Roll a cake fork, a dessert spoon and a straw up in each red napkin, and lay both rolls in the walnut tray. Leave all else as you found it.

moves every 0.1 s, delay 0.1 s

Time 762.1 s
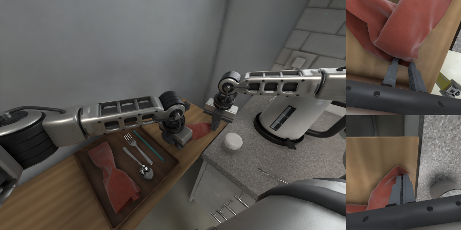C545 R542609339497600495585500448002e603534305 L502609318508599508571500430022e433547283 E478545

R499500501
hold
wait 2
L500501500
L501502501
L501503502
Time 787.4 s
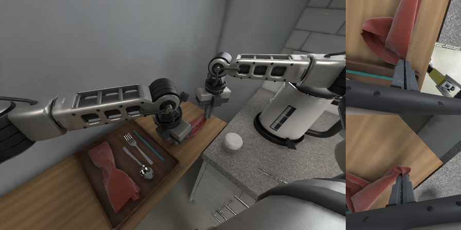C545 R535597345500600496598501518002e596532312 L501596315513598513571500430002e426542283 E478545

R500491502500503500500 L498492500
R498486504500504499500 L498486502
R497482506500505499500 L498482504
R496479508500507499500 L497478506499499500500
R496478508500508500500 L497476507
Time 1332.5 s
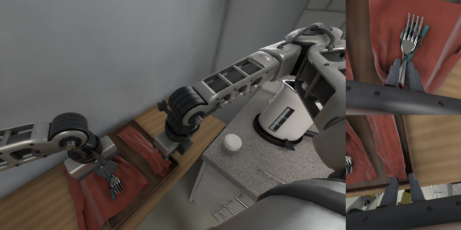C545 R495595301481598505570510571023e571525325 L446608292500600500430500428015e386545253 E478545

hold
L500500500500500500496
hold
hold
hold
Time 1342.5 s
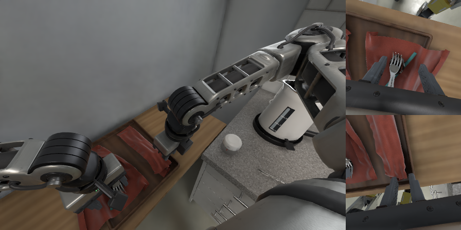C545 R495595301481598505570510571023e571525325 L457602275500600501430501428066e387544256 E478545

hold
L500501502
L500503504
L501504504499501500500
L501504503
L501504503
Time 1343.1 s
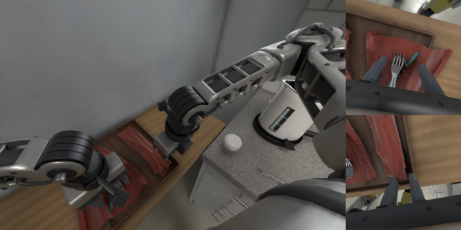C545 R495595301481598505570510571023e571525325 L457603277500600500430500429066e388545256 E478545

L500504503
L500505502
L500505501
L500505501
L500505501
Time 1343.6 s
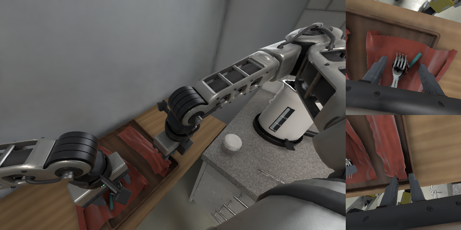C545 R495595301481598505570510571023e571525325 L457606278500600500430500429066e389546257 E478545

L500506501
L500506501
L500504501
hold
hold
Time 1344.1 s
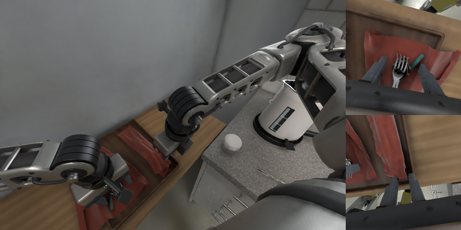C545 R495595301481598505570510571023e571525325 L457608278500600500430500429066e389547256 E478545

hold
L500501500
L500502500500500500497
L501503500
L502502501500500500497
L502501501
L502501500500500500497
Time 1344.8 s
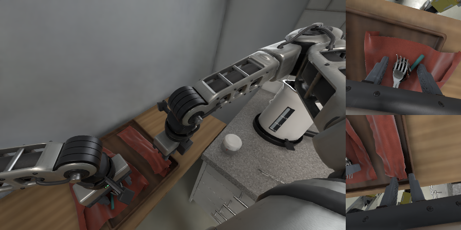C545 R495595301481598505570510571023e571525325 L458609278500600500430500429060e389548257 E478545

L503501500
L504501501500500500497
L504501501
L503500501
L502500502
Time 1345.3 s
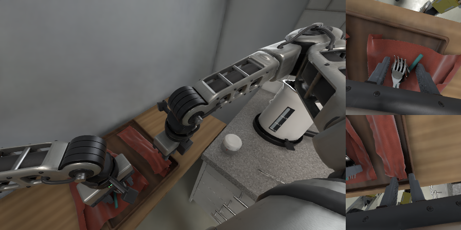C545 R495595301481598505570510571023e571525325 L460609279500600500430500429054e391548258 E478545

L502500503
L502501502
L501500500500500500503
L500500500
L500500500500500500495
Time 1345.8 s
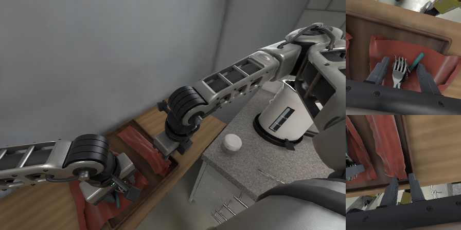C545 R495595301481598505570510571023e571525325 L461610279500600500430500429058e391548259 E478545

hold
hold
hold
hold
hold
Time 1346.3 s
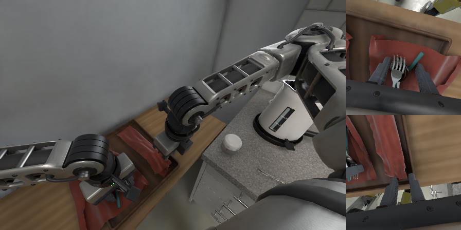C545 R495595301481598505570510571023e571525325 L461610279500600500430500429052e391548259 E478545

hold
hold
hold
L500494500500500500505
L499488500
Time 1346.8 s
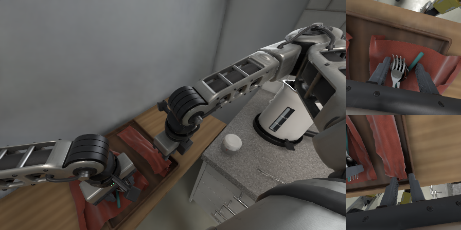C545 R495595301481598505570510571023e571525325 L461609279500600500430500429057e391548259 E478545

L498484501500499500500
L496483503
L487484513
L479488523
R500500500 L475493527
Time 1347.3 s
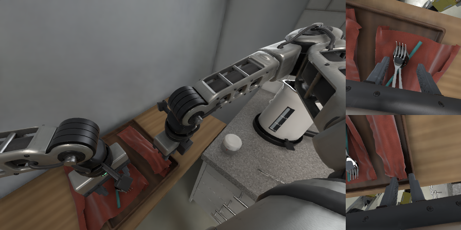C545 R495595301481598505570510571023e571525325 L455600285500600500430500428057e388543257 E478545

L475498527501500501500
L477503525
L480506522502500501500
L485507516502500501500
L490506509
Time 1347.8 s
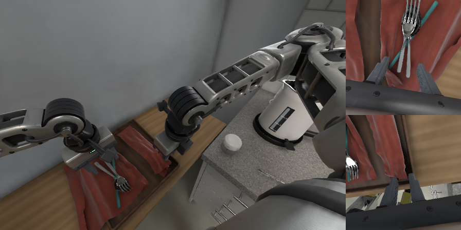C545 R495595301481598505570510571023e571525325 L444602297499600502430500428057e386542254 E478545

L495503504
L499501501500500501500
hold
hold
hold
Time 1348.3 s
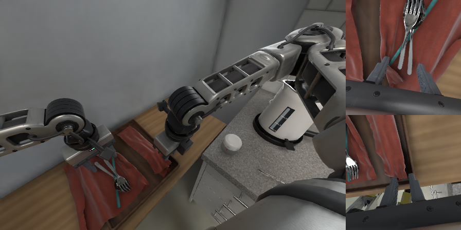C545 R495595301481598505570510571023e571525325 L442603298498600502430500428057e386542254 E478545

L500502500
L500504500
L500505500
L499506501
L499506501
L499506500
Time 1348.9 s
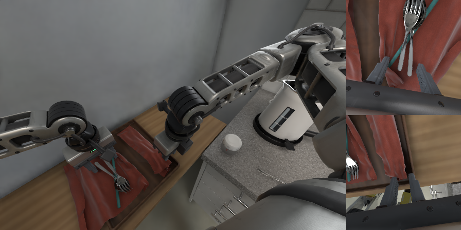C545 R495595301481598505570510571023e571525325 L442605298498600502430500428057e386543254 E478545

L500505500
L500506500
L500506499
L500506499
L500505500
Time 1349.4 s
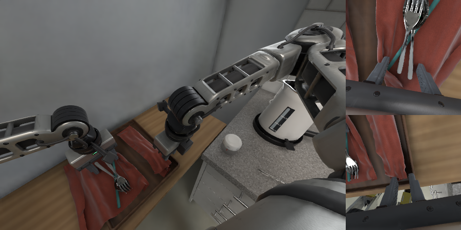C545 R495595301481598505570510571023e571525325 L442608298498600502430500428057e386545254 E478545

L500503501
hold
hold
L500500500501500500496
hold
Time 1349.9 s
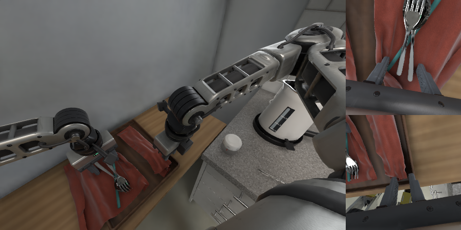C545 R495595301481598505570510571023e571525325 L442609298498600503430500428054e386545254 E478545

L501500500
L501500500500500500495
hold
L499501499499500500495
hold
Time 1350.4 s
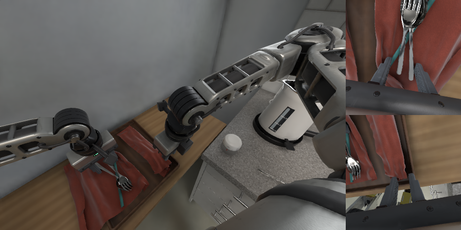C545 R495595301481598505570510571023e571525325 L442609298498600503430500428044e386545254 E478545

hold
L500501499500500500494
hold
L500501500
L500501500500500501496
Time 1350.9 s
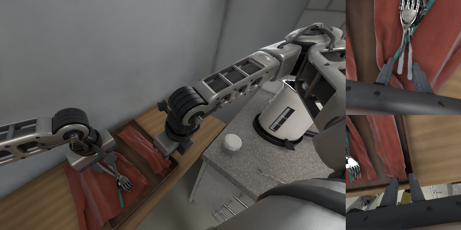C545 R495595301481598505570510571023e571525325 L442609298498600503430501428038e386545254 E478545

hold
hold
L500501500500500500496
hold
L499502500499500500497
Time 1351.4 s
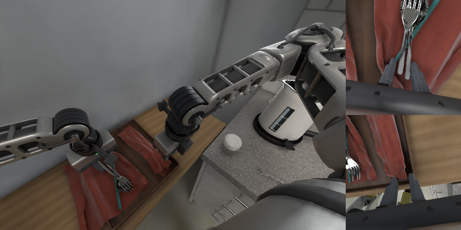C545 R495595301481598505570510571023e571525325 L442609298497600503430500428030e386545254 E478545

L499502499
L499501499500500500500
L500501499500500500496
hold
L500502500
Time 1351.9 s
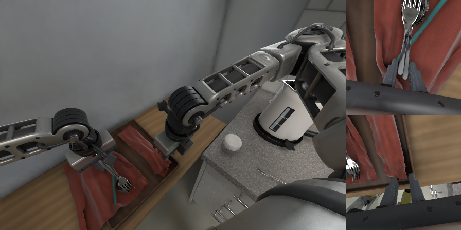C545 R495595301481598505570510571023e571525325 L442609298497600503430500428023e386545254 E478545

hold
hold
hold
hold
hold
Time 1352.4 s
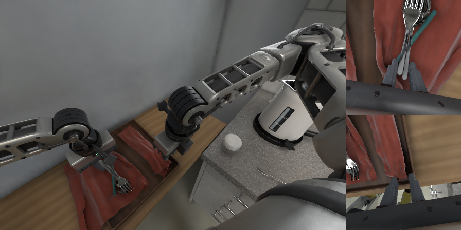C545 R495595301481598505570510571023e571525325 L442609298498600503430500428023e386545254 E478545

hold
hold
hold
hold
hold
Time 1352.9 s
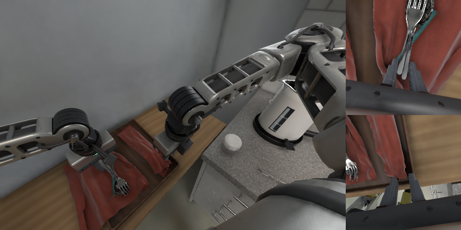C545 R495595301481598505570510571023e571525325 L442609298498600503430500428023e386545254 E478545

hold
hold
hold
hold
hold
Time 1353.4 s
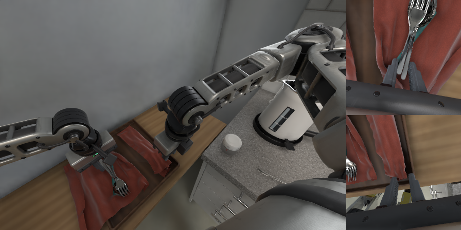C545 R495595301481598505570510571023e571525325 L442609298498600503430500428023e386545254 E478545

hold
hold
hold
hold
hold
hold
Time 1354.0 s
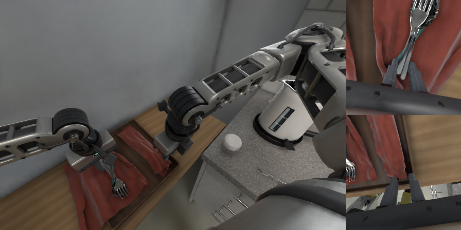C545 R495595301481598505570510571023e571525325 L442609298498600503430500428023e386545254 E478545

hold
L500500500
L500498500500500500503
L500496500
L499494501500500500504
L500491501
L500490501
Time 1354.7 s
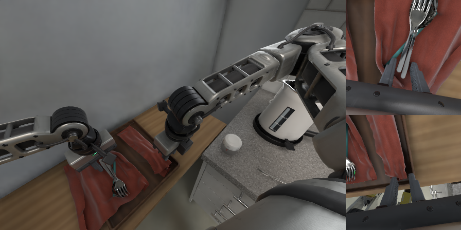C545 R495595301481598505570510571023e571525325 L442607298498600502430500428030e386544254 E478545

L502490502
L503491503
L502495503
hold
hold
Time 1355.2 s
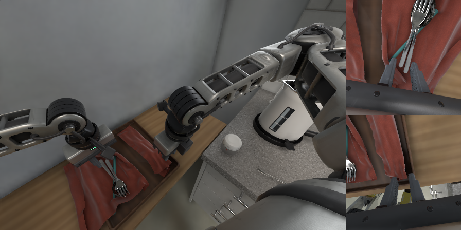C545 R495595301481598505570510571023e571525325 L443603299498600503430500428030e386542255 E478545

hold
hold
hold
hold
L499500500
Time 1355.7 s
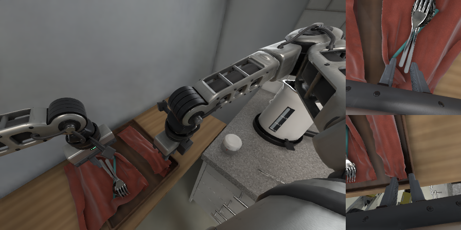C545 R495595301481598505570510571023e571525325 L443603299498600502430500428030e386542255 E478545

L496498502501500501500
L492497506502500503503
L487496510504500504500
L482497514505500505492
L479498515506500506500
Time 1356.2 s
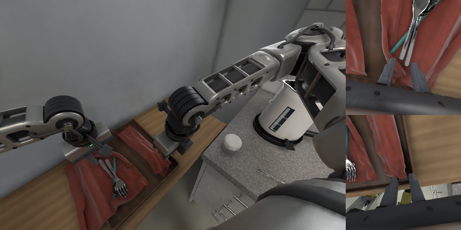C545 R495595301481598505570510571023e571525325 L437602303492599508430500428031e385540254 E478545

L478499515507500507492
L480501515507500507500
L483504513506500507500
L488504509505500505500
L493503506504500503500
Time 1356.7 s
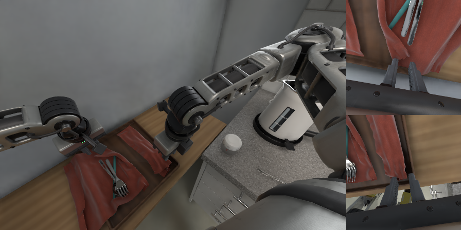C545 R495595301481598505570510571023e571525325 L427603310480596519430500428023e384540253 E478545

L496502503
hold
hold
hold
L500501499500498501500
L500502499501496502500
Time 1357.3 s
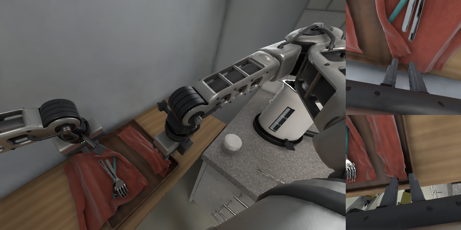C545 R495595301481598505570510571023e571525325 L426603311478596520431500427023e385540253 E478545

L501502499501493502500
L502502499501490503500
L502503499502488504500e507500510
L502504498502487504500
L501503498502486504500
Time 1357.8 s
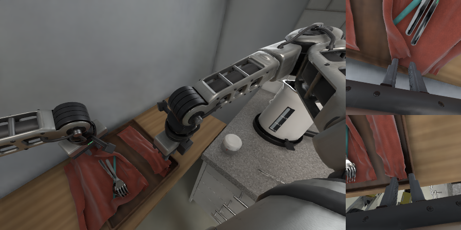C545 R495595301481598505570510571023e571525325 L427605310469593518446499416023e388541257 E478545

L501504498502486504500
L501503498502486504500
L501502498502487504500
L502502499502488503500
L501502498502489503500
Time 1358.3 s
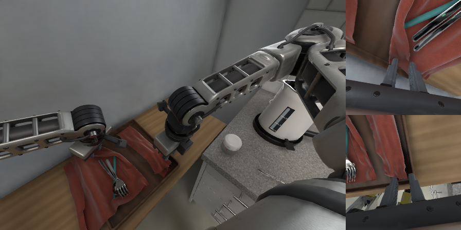C545 R495595301481598505570510571023e571525325 L428606309459590512469499405023e392544262 E478545

L501501499501492502500
L500501499501495502500
L500500500501497501500
hold
hold
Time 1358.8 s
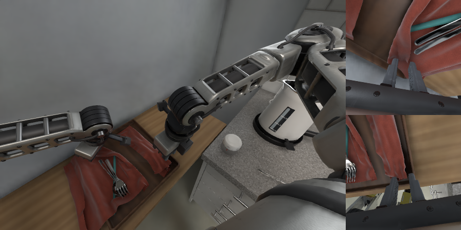C545 R495595301481598505570510571023e571525325 L428607309455589510479500402023e394544263 E478545

hold
L501501500
L503501501
L504502502
L503503502
L501504502
L500504501
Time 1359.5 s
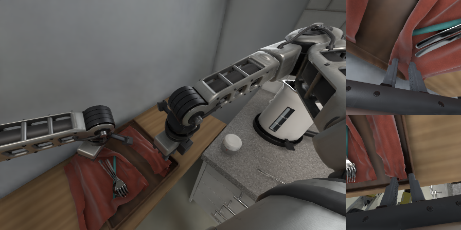C545 R495595301481598505570510571023e571525325 L429608310455589510479500402023e395545264 E478545

L500503500500500500497
L500502500500500500509
hold
hold
hold
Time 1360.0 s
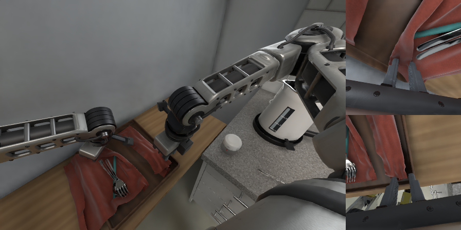C545 R495595301481598505570510571023e571525325 L429609310455589510479500402022e395546264 E478545

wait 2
L500502500
L499503500
L499503500
hold
L499502500
hold
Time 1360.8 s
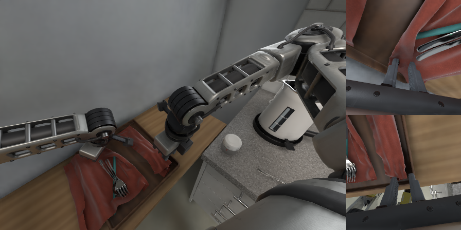C545 R495595301481598505570510571023e571525325 L429610310455589510478500402022e395546264 E478545

hold
hold
L499502500
hold
hold
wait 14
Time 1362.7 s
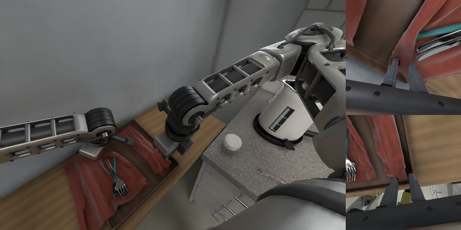C545 R495595301481598505570510571023e571525325 L429610310455589510478500402022e395546264 E478545

L499502500
hold
hold
hold
hold
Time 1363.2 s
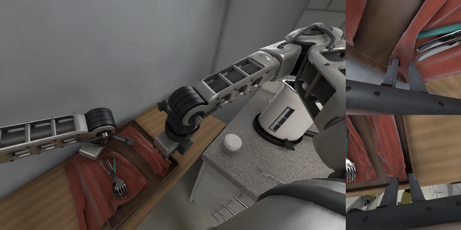C545 R495595301481598505570510571023e571525325 L429610310455589510478500402022e395546264 E478545

hold
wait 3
L499503500
hold
L499502500
hold
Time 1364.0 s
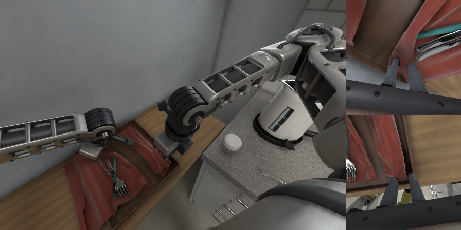C545 R495595301481598505570510571023e571525325 L429610310455589510478500402022e395546264 E478545

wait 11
L499503500
hold
L499502500
hold
hold
hold
hold
hold
hold
hold
L499502499500500500494
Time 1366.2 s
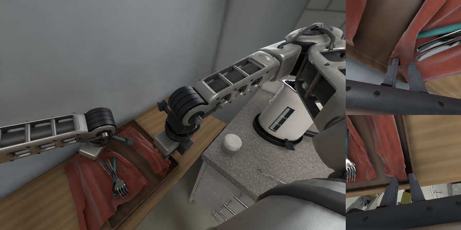C545 R495595301481598505570510571023e571525325 L429610310455589510478500402022e395546264 E478545

hold
L499503498500500500497
hold
L498502497499500500497
hold
